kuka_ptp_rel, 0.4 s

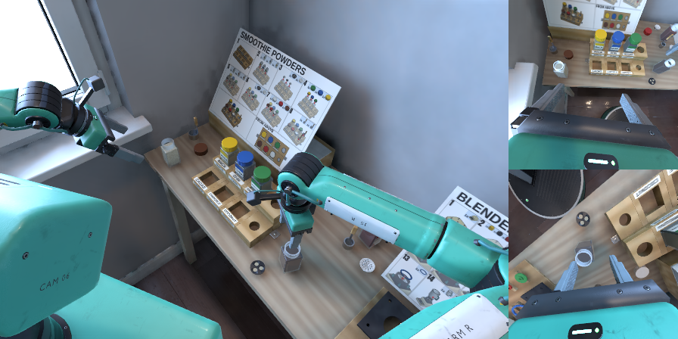R joints 89 45 -94 121 -93 86 130, 480 -163 938, 0 1 -100, 80 59 1, 62. L joints 130 76 -122 135 -94 53 -155, 490 261 1067, 50 -37 -79, -60 -80 0, 110. Torso joints 614. Base. Camera 64 -219 1624, 62 22 -75, 36 -93 2

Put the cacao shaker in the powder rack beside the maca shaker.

R: PTP_REL {A1 0.28, A2 3.10, A3 -2.34, A4 2.59, A5 -1.26, A6 -1.87, A7 -0.84}
L: PTP_REL {A1 0.29, A2 -0.06, A3 0.21, A4 -0.12, A5 0.52, A6 0.28, A7 -0.15}
SET_torso({t1 -3.0})
